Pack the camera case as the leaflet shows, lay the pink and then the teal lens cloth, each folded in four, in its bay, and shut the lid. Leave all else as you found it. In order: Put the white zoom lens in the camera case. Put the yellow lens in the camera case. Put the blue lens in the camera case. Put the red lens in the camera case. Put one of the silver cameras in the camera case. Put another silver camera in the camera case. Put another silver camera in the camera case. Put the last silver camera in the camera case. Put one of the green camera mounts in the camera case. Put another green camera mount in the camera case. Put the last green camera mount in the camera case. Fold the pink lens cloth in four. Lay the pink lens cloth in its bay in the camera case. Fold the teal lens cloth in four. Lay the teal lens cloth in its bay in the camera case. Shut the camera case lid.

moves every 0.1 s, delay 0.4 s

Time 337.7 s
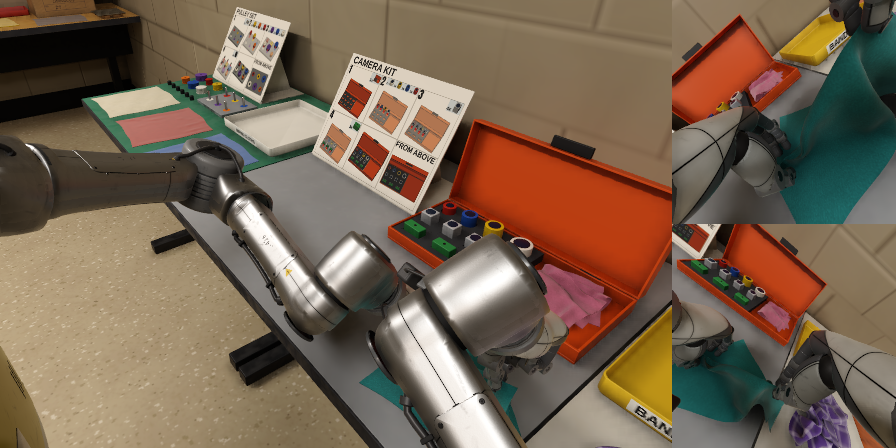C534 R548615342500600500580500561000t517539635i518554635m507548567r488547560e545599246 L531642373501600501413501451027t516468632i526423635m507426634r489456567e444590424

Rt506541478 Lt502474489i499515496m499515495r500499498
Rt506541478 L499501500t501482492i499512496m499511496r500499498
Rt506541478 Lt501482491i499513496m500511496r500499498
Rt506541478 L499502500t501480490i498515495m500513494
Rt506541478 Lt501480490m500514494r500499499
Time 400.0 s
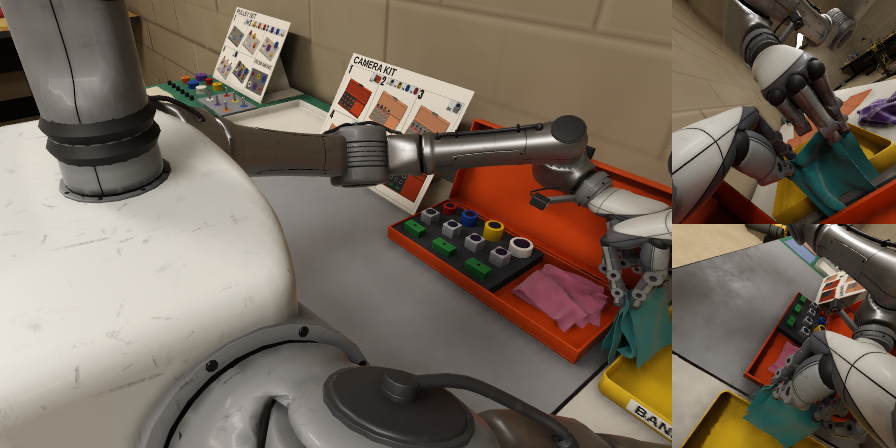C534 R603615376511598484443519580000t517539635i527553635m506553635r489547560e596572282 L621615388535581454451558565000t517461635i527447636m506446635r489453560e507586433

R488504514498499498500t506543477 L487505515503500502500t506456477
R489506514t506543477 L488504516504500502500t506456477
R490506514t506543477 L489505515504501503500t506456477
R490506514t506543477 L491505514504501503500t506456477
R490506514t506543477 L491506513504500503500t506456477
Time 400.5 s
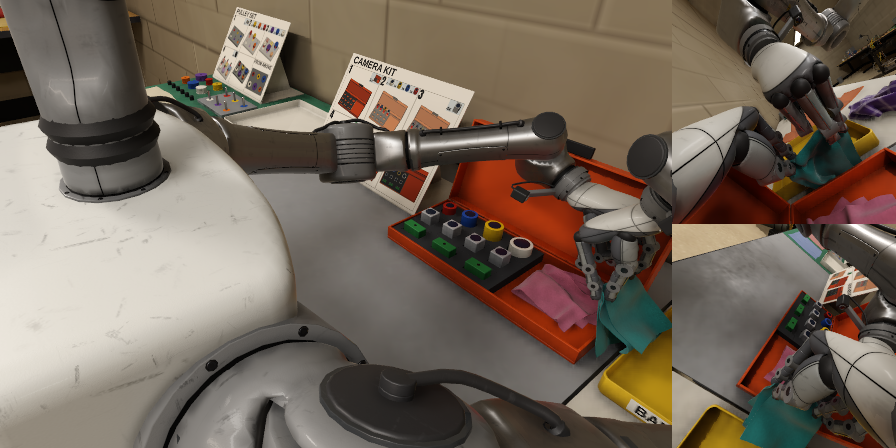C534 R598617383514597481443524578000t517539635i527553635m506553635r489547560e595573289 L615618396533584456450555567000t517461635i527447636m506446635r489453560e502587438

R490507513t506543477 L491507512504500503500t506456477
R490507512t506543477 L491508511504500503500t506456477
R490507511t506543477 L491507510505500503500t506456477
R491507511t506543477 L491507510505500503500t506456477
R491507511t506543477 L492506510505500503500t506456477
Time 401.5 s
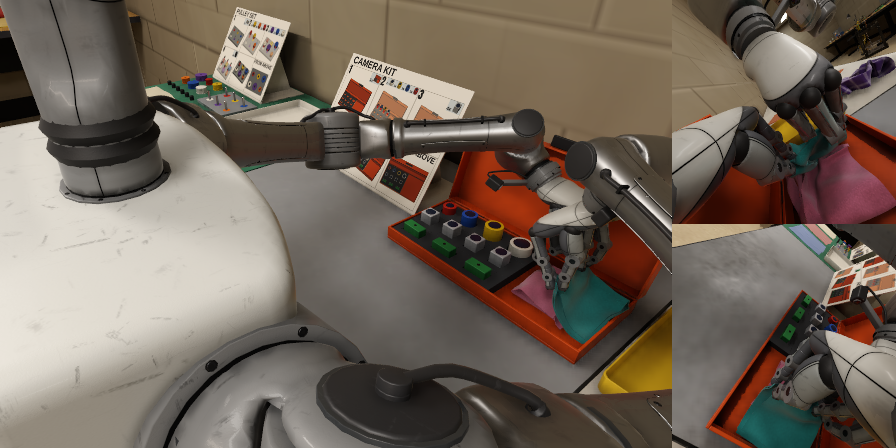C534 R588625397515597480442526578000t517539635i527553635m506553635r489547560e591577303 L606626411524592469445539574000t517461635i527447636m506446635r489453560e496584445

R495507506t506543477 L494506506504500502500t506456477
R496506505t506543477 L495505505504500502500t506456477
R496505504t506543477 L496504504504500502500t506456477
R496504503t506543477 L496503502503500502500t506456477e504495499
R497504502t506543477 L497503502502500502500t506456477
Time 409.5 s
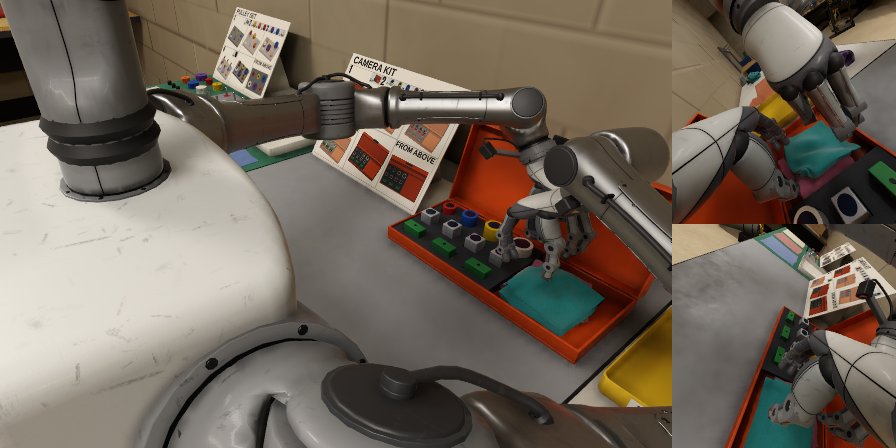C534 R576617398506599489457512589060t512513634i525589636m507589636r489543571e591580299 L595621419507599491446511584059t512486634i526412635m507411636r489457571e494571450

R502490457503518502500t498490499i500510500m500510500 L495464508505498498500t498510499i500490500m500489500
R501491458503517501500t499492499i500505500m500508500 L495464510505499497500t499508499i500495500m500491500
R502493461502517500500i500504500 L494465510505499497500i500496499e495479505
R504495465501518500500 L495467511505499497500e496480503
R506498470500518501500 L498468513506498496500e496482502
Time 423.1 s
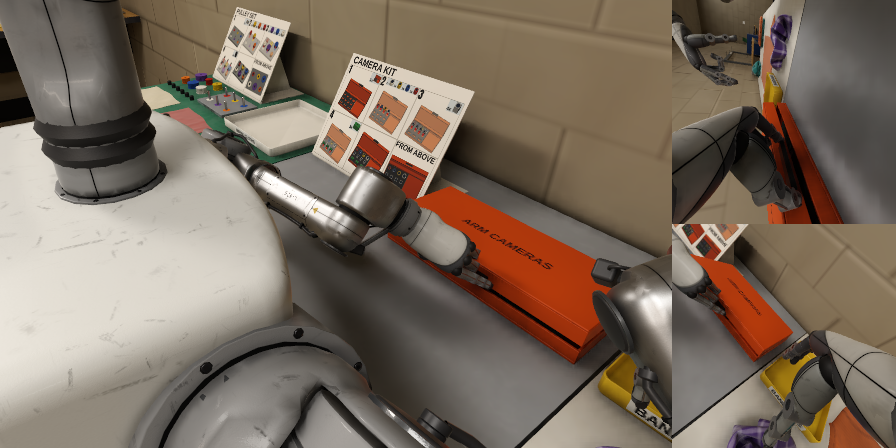C534 R585605341500600500555500583104t509490633i526611635m507613636r489543571e578607249 L555631410558570541438506579053t511496634i517402638m507451568r489454560e441601460

L499503500501500500500t505485500
L498503500501500499500t505485501
L498503499t504486501
L499504499t505486501
L499506500t504486500
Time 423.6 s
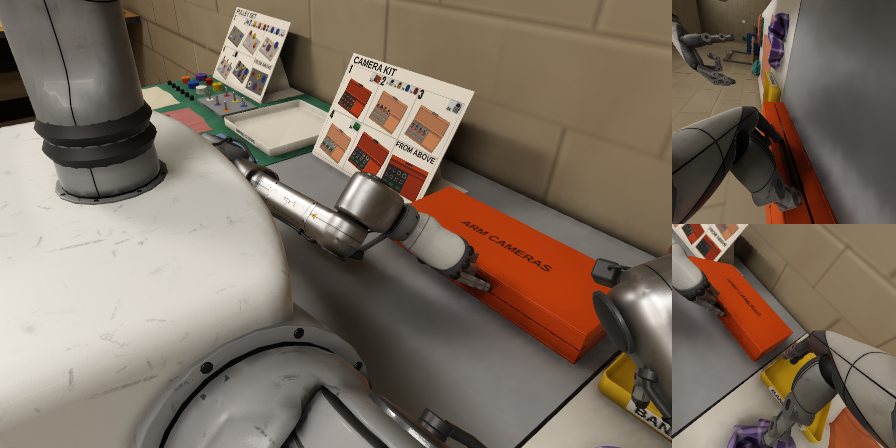C534 R585605341500600500555500583104t509490633i526611635m507613636r489543571e578607249 L555633410559569541438506578052t511495634i515401638m507451568r489454560e440603459

L499499500t504486500
Lt504486500
L500499500t504486500
Lt504486500
Lt504486500
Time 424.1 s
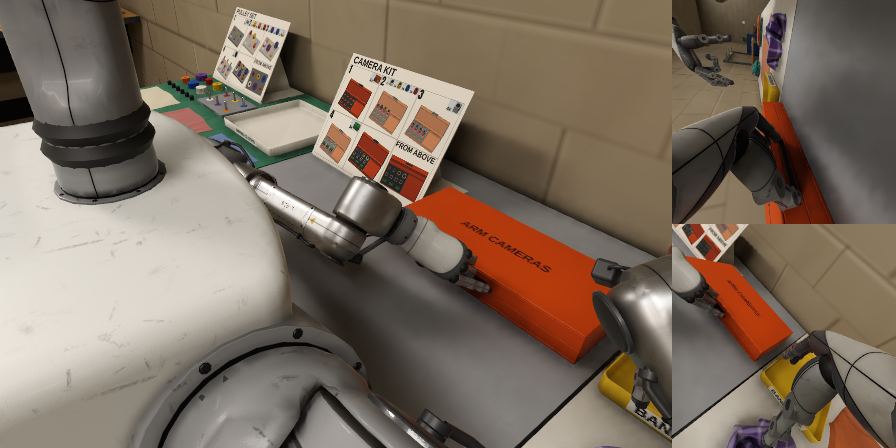C534 R585604341500600500555499583104t509490633i526611635m507613636r489543571e578607249 L555634410560568542438506578052t511495634i514401637m507451568r489454560e439604458

hold
Lt502492500i500503500
Lt500499500i500501500
Lt500501500i500499500
hold
Li500498499
Lt500501500
Lt499504500
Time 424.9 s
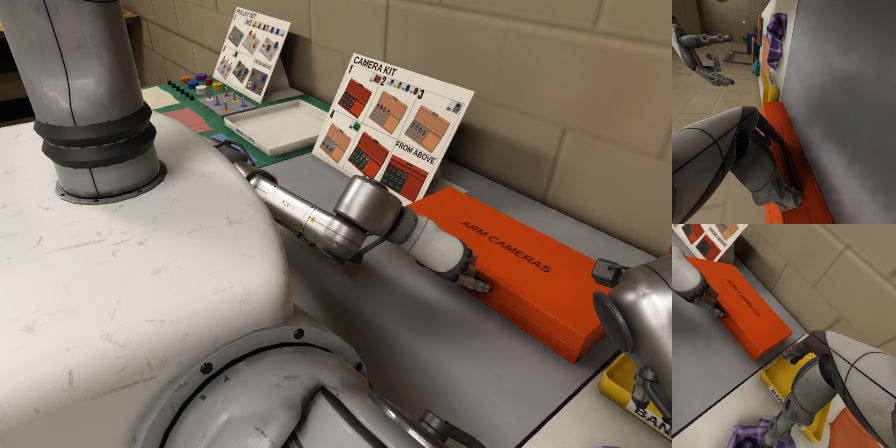C534 R585605341500600500555500583104t509490633i526611635m507613636r489543571e578607249 L555634410560569542438506578053t511496634i515401637m507451568r489454560e439604458

Lt498511500i501493499m500501505r500502504
Lt498512499i501488497m500501506r500503507
Li502485496m500500506r500502508
Li501491497m500500506r500501506
Li500497499m500501506r500500504
hold
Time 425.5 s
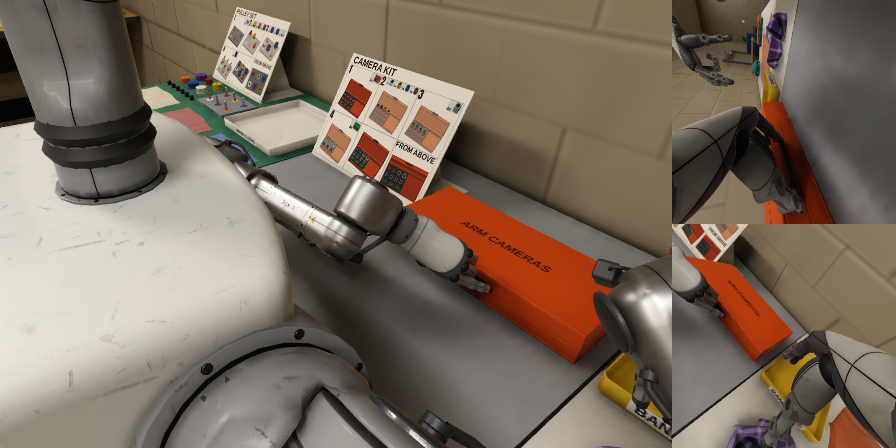C534 R585605341500600500555500583104t509490633i526611635m507613636r489543571e578607249 L555634410559569542438506578064t509505634i515398637m507452570r489455562e439604458

hold
Lm500500501r500500501
hold
hold
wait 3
L500499499
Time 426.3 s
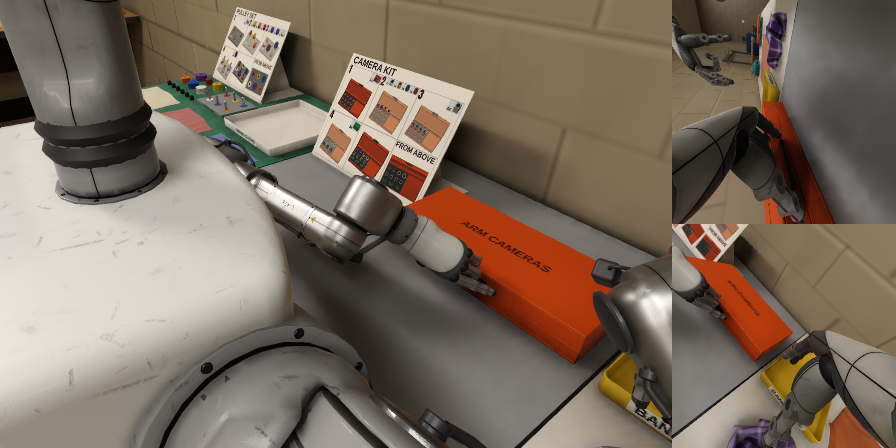C534 R585605341500600500555500583104t509490633i526611635m507613636r489543571e578607249 L555634410559569542438506578072t509510633i516390635m507453580r489457571e439604458

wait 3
L497497499
L494494497
L491491494
L487488493499499501500
L483483492498499502500
L481480493498498503500
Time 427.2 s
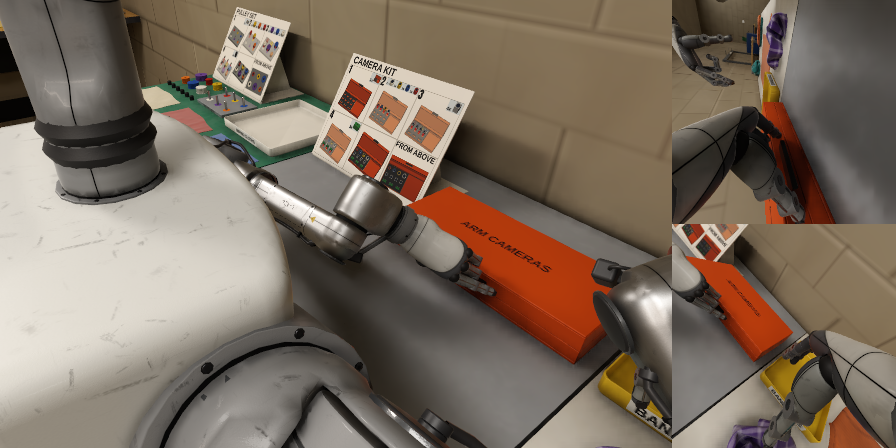C534 R585605341500600500555500583104t509490633i526611635m507613636r489543571e578607249 L554633410559569542438506578072t509510633i516390635m507453580r489457571e439604458

L483481496498496505500
L487483498497496506500
L490484498497496506500e515448520
L494486494497497505500e526412528
L495489496497497504500e530392523
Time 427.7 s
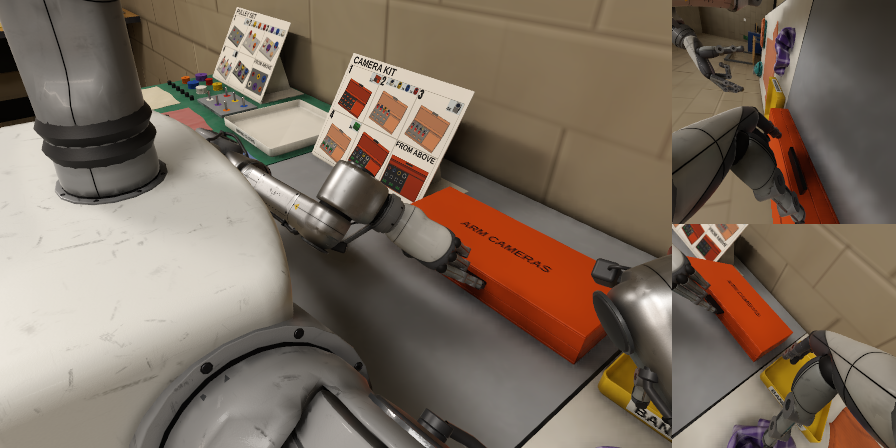C534 R585605341500600500555500583104t509490633i526611635m507613636r489543571e578607249 L546626406556571542436506577072t509510633i516390635m507453580r489457571e437600460

L492490503497496504500e524396511
L491490504496496505500e519411501
L492490503496497505500e516428494
L491488502496496506500e517427488
L489485503495495507500e517419480
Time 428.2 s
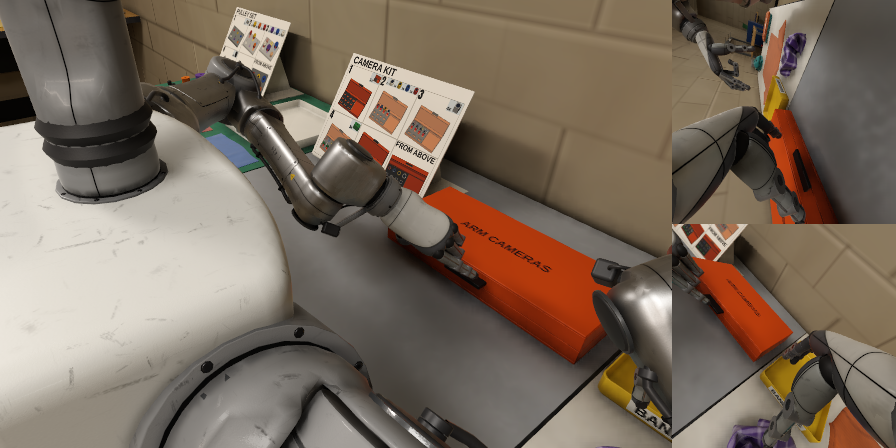C534 R585605341500600500555500583104t509490633i526611635m507613636r489543571e578607249 L542619405547578542431504572072t509510633i516390635m507453580r489457571e447569469

L489483503495495507500e514424475
L491485502496495506500e510440477
L493489501497496505500e507459481
L495492501498497504500e504472486
L496495501e502484492
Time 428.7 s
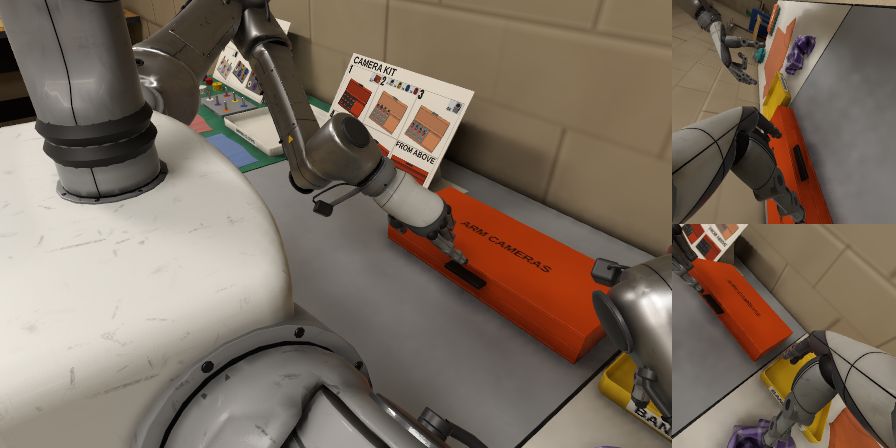C534 R585604341500600500555500583104t509490633i526611635m507613636r489543571e578607249 L537613407538584539425503566072t509510633i516390635m507453580r489457571e455529465

hold
hold
hold
hold
hold
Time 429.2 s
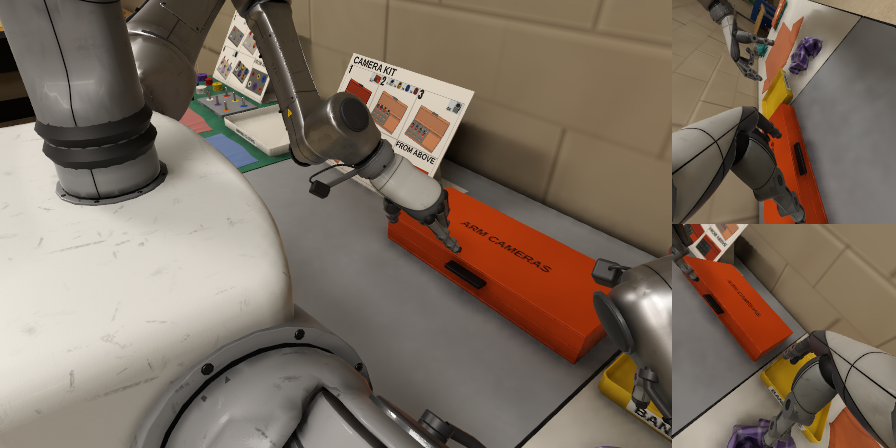C534 R585605341500600500555500583104t509490633i526611635m507613636r489543571e578607249 L534609407531588537421501562072t509510633i516390635m507453580r489457571e457509458

hold
hold
hold
hold
hold
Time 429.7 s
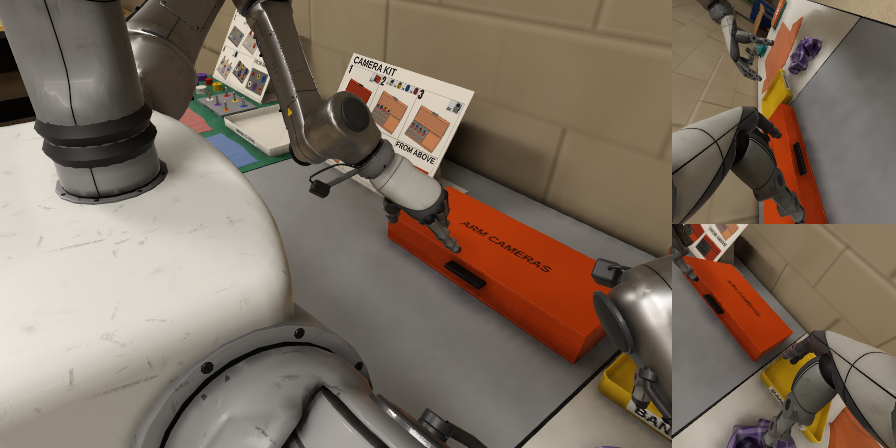C534 R585605341500600500555500583104t509490633i526611635m507613636r489543571e578607249 L534609407530588537421501562072t509510633i516390635m507453580r489457571e457508457

hold
hold
hold
hold
hold
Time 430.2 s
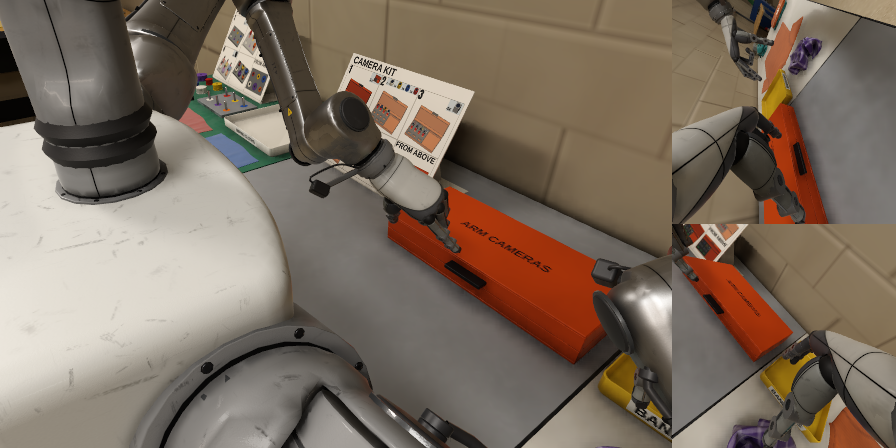C534 R585605341500600500555500583104t509490633i526611635m507613636r489543571e578607249 L534609407530588537421501562072t509510633i516390635m507453580r489457571e457508457

done
